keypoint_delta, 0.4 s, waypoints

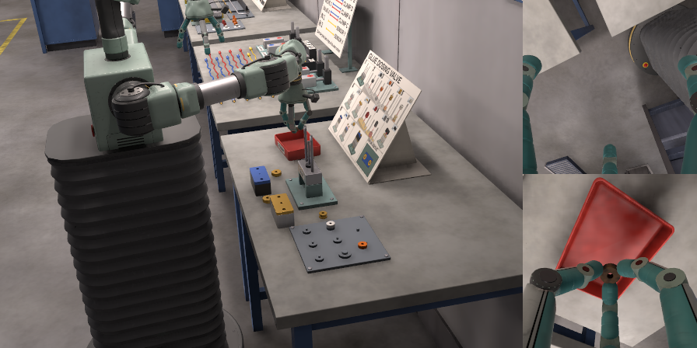R 50 782 1853, 0 100 0, -96 0 -28, 18, tips 0 -17 146, 16 8 146, -13 8 146. L -233 540 2027, 0 100 0, 25 0 -97, 142, tips 0 82 147, 71 -41 147, -71 -41 147. Base. Camera 864, -3 45 89, 100 7 0

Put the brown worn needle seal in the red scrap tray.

R499507498485500497514500505t500505498i492495496m507496497 L500500500500500500500500500
